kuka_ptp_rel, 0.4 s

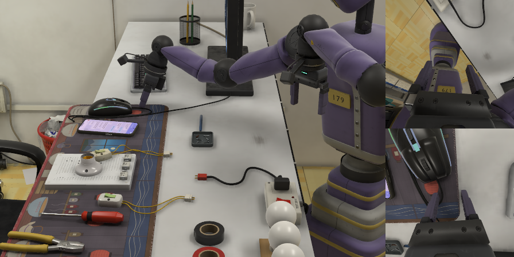R joints 44 50 64 51 1 -91 149, 258 -612 24, 28 -21 -94, -68 -73 -4, 44. L joints 113 12 -71 120 112 -102 112, 243 -22 194, -2 0 -100, 0 -100 0, 68. Torso joints 202. Camera 1357 788 784, -61 -66 -43, -73 68 -1

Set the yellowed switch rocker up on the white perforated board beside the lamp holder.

R: PTP_REL {A1 -0.62, A2 -0.40, A3 0.60, A4 -0.72, A5 0.07, A6 1.24, A7 -0.23}
